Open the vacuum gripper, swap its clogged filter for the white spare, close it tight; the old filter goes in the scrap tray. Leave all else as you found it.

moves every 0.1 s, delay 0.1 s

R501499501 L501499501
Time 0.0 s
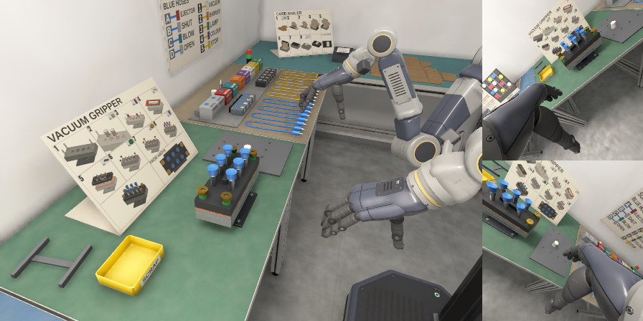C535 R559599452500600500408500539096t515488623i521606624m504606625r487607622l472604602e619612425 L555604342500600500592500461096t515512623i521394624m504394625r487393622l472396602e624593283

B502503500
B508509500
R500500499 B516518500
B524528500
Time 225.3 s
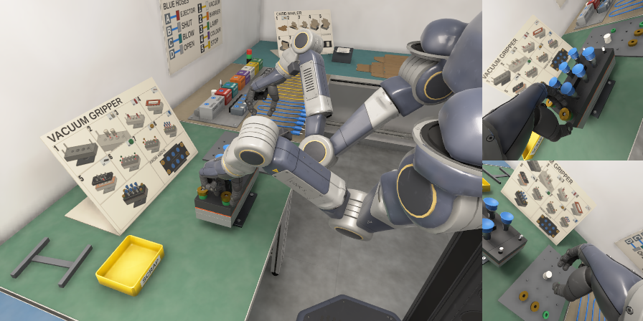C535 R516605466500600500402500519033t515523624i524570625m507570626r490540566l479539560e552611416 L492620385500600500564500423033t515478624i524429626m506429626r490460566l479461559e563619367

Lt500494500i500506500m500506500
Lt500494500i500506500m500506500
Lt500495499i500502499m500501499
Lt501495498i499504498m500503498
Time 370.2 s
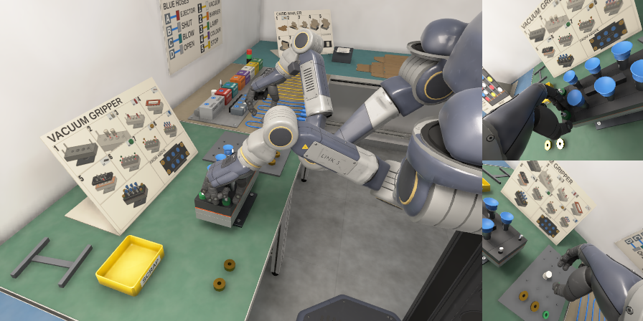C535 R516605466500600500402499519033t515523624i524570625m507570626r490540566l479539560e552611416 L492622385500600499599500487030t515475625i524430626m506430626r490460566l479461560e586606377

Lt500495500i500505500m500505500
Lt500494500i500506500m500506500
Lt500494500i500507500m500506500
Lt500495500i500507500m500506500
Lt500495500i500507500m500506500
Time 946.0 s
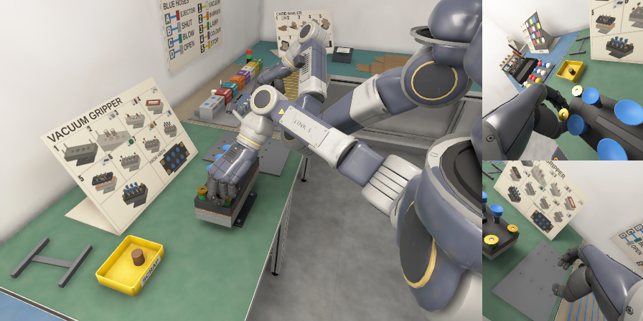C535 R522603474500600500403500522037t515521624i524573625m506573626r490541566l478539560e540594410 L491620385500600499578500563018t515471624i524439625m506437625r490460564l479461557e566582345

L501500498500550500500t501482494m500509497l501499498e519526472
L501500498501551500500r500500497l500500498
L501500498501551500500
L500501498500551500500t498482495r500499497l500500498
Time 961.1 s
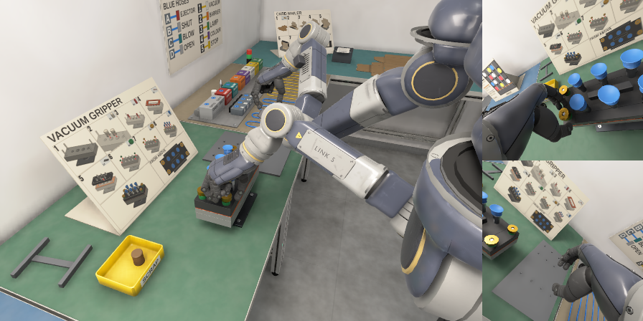C535 R522603473500600500403500522037t515521624i524573625m506573626r490541566l478539560e540594410 L492620385499600499600501500032t515478624i524430625m506430625r490460566l479461559e576590334

Lt500497500i500505500m500505500
Lt500497500i500505500m500505500
Lt500497500i500506500m500505500
Lt500497501i500506500m500500499
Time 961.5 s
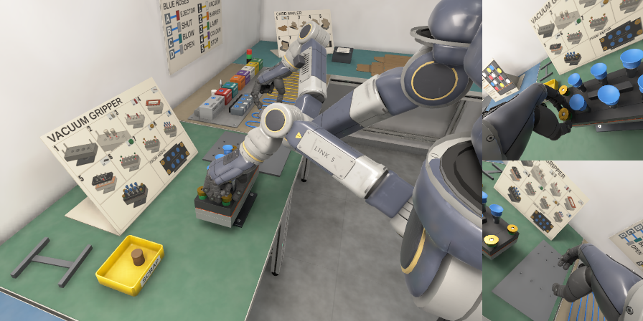C535 R522603474500600500403500522037t515521624i524573625m506573626r490541566l478539560e540594410 L492620385499600499600501500023t515474624i524436626m506435626r490460566l479461559e576590334

Lt500497501i500504500m500499500
Lt500499500i499502500m500502500
Lt501485495i498509497m499510497r500500498l500500499
Lt503470488i497517493m499517493r500500497l500500497
Lt505462481i496522490m499521489r500500497
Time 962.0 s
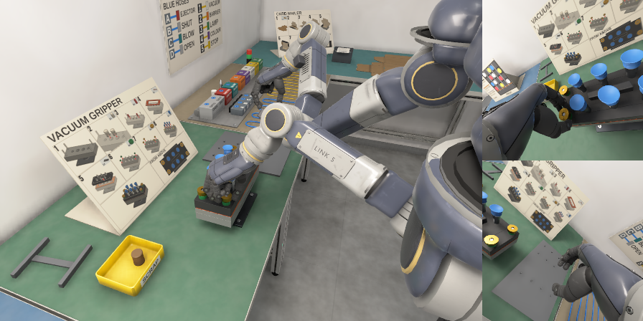C535 R522603474500600500403500522037t515521624i524573625m506573626r490541566l478539560e540594410 L492620385499600499600501500018t515471624i524439626m506437626r490460565l479461558e576590334

L501499498500506500500m499520490r500500497l501500498e502499500
L501499498500518499500t504462482i496522491m498521490r500500497l501499498
L501499498500526499500t502466484i497520491m498519491r500500497l501499498
L500499498500528500500t502463481i495522490m502520490r500500497l500500498
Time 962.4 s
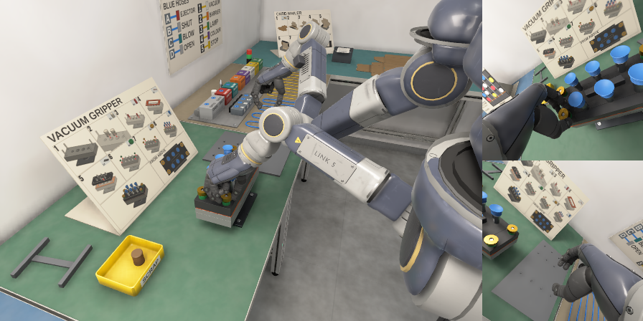C535 R522603474500600500403500522037t515521624i524573625m506573626r490541566l478539560e539594410 L492620386500600499598500482013t517469624i526442625m501439625r490460562l479460555e577590334

L499499496500528501500t502464482i494517492m504521489r500499497l500500498
L499499497501529500500t500464482l500500498
L500499496500529500500t497465482r500499498l500499498
L499499494500528500500t495467483i495513494r500499498e487505502
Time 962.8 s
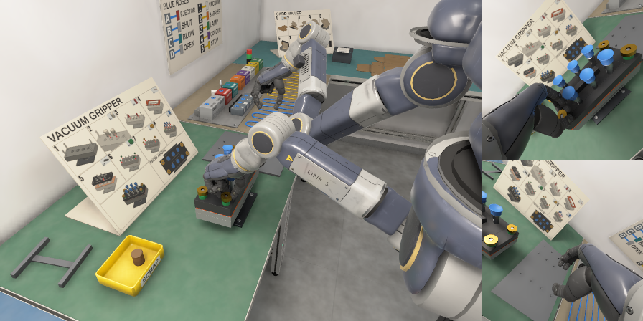C535 R522603474500600500403500523037t515521624i524573625m506573626r490541566l478539560e540594410 L492621386500600500581500442008t522465622i525447623m509438625r490459558l479460552e575595331

L497499493500522500500t494471485i496508496m496524487
hold
Lt498470484i497515494m497523489r500499499l500499499
hold
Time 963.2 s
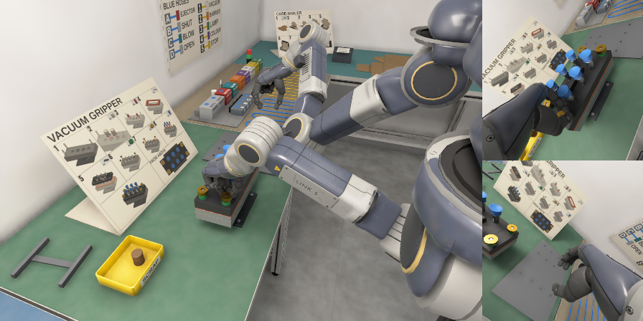C535 R522603474500600500403500523037t515521624i524573625m506573626r490541566l478539560e540594410 L493621387500600500564500423002t523460621i522449623m508438625r490458557l479459551e571596331

hold
Lt496476488i494509495m499520491l500500501
Lt493493497i496499499m500508496r500502502l500500503
L498499494499500502500t491515503i499483501m501494499r500501505l501502506
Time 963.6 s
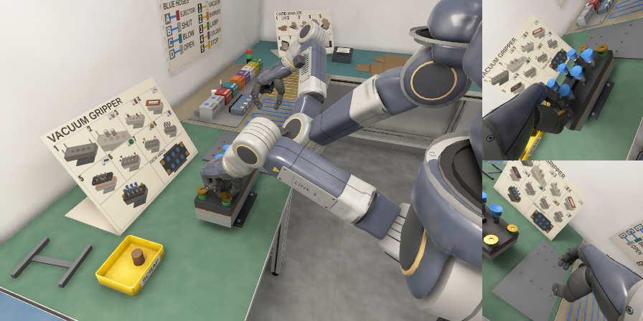C535 R522603474500600500403500522037t515521624i524573625m506573626r490541566l478539560e539594410 L493620386501600501564500424000t528454619i525450624m505439626r490458556l478458551e571596331

Lt489526505i501481501m501489499r500501509l501503507
Lt488528506i502479502m501489500l500501503
Lt487520502i499488501l500500502
Lt495506500i498496500m500498500l500500502
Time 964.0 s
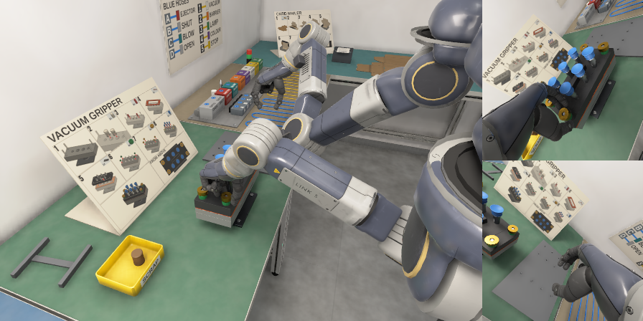C535 R521603473500600500403500522037t515521624i524573625m506573626r490541566l478539560e539594410 L492620385499600500565501424036t517479624i525428625m506427625r490459565l478460557e571597330

L501499500t499498500m500501500l500500501
Li500501500l500501501
Lt501497500
hold
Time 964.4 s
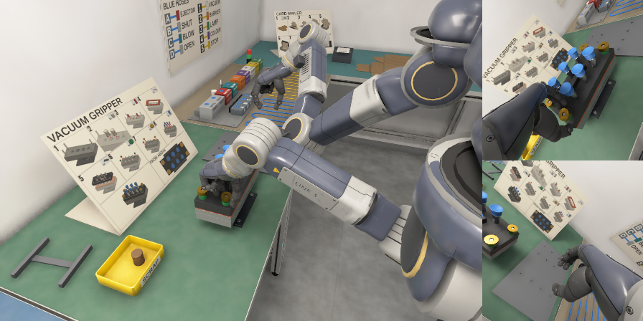C535 R522603474500600500403500522037t515521624i524573625m506573626r490541566l478539560e539594410 L492620385499600500564500424037t514480624i524427625m506427625r490459566l478461559e571597331

hold
L500496499
L501492499
L501490498
L500489498
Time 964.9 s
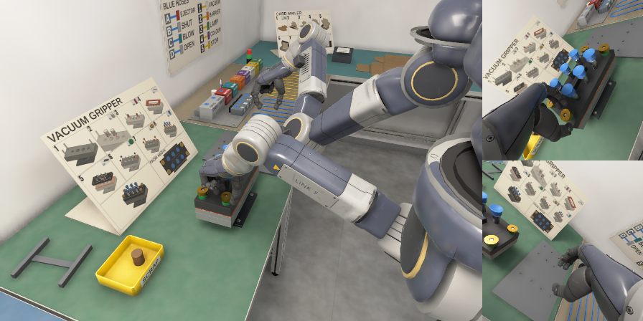C535 R522603474500600500403500522037t515521624i524573625m506573626r490541566l478539560e539594410 L492618385499600500564500424037t514479624i524427625m506427625r490459566l478461560e571596331

L500489498
L500489495
L497485485500495500500
L495481472500490500500e503493505
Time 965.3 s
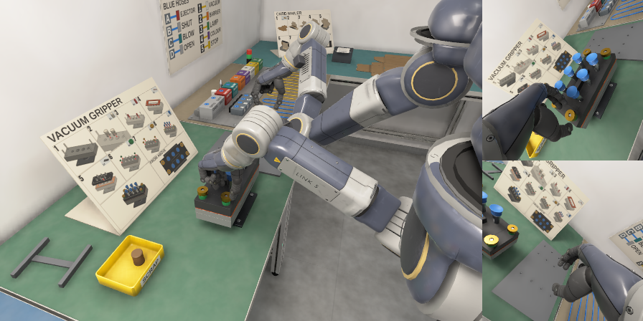C535 R522603474500600500403500522037t515521624i524573625m506573626r490541566l478539560e540594410 L491613383499600500565500424037t515479624i524427625m506427625r490459566l478461560e570594333

L494480461500487500500
L494482458500487500500
L497490473500491499500
L500497490
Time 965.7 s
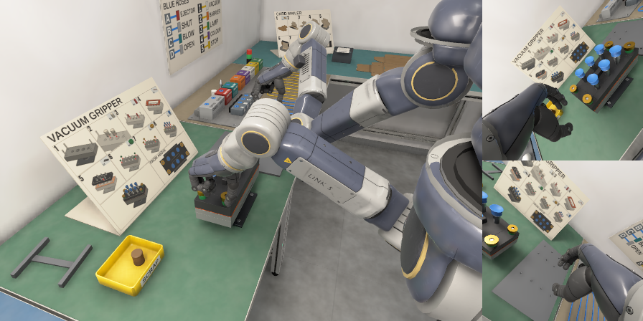C535 R522603473500600500403500522037t515521624i524573625m506573626r490541566l478539560e539594410 L489605368499600501578501438037t514479624i524427625m506427625r490459566l478461560e572593334

hold
hold
Rt500496500i500504500m500504500 L506494485500497500500t500505500i500496500m500495500
Rt500487500i500513500m500512500 L512488470500494501500t500513500i500487500m500487500
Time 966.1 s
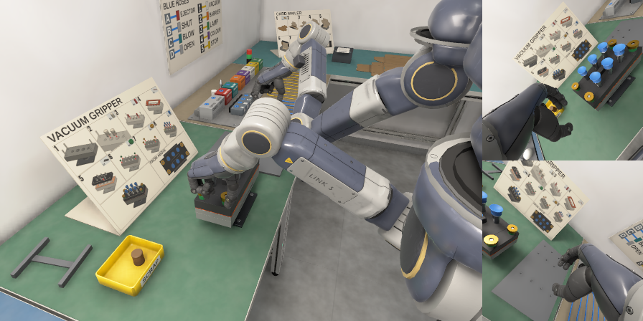C535 R522603474500600500403500522037t515521624i524573625m506573626r490541566l478539560e539594410 L489605367500600500579500439037t515479624i524427625m506427625r490459566l478461560e572593334

Rt500480500i500520500m500520500 L515487465500492500500t501520500i500480500m500480500e512500492
Rt500475500i500524500m500524500 L516488466500492500500t501525500i500476500m500476500
Rt500478498i500518499m500521499 L518491471499493500500t500521499i500480499m500479500
Rt500487498i500510498m500513499 L521496475499494499500
